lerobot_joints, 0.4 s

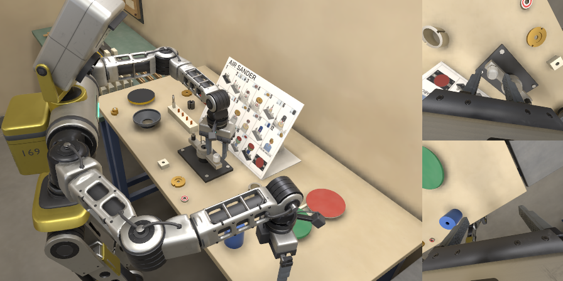R joints 85 63 -76 73 85 -98 9, 487 -452 161, 0 0 -100, 0 -100 0, 110. L joints 88 16 -94 84 89 -85 -60, 466 25 97, -1 0 -100, -79 61 0, 46. Torso joints 436. Base. Camera 220 -947 934, 18 77 -62, 97 -22 0
{"right_j1.pos": 84.9, "right_j2.pos": 62.9, "right_j3.pos": -76.2, "right_j4.pos": 72.9, "right_j5.pos": 85.0, "right_j6.pos": -98.3, "right_j7.pos": 9.5, "right_grip.pos": 100, "left_j1.pos": 88.1, "left_j2.pos": 16.0, "left_j3.pos": -93.9, "left_j4.pos": 84.1, "left_j5.pos": 89.0, "left_j6.pos": -85.3, "left_j7.pos": -59.5, "left_grip.pos": 42, "t1.pos": 435.9, "forward.pos": 0.0, "left.pos": 0.0, "turn_left.pos": 0.0}

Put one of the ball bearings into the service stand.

{"right_j1.pos": 84.8, "right_j2.pos": 62.9, "right_j3.pos": -76.2, "right_j4.pos": 72.9, "right_j5.pos": 85.0, "right_j6.pos": -98.1, "right_j7.pos": 9.4, "right_grip.pos": 100, "left_j1.pos": 90.4, "left_j2.pos": 14.7, "left_j3.pos": -93.5, "left_j4.pos": 87.7, "left_j5.pos": 90.7, "left_j6.pos": -86.5, "left_j7.pos": -39.5, "left_grip.pos": 42, "t1.pos": 437.2, "forward.pos": -0.2, "left.pos": 0.0, "turn_left.pos": 0.0}
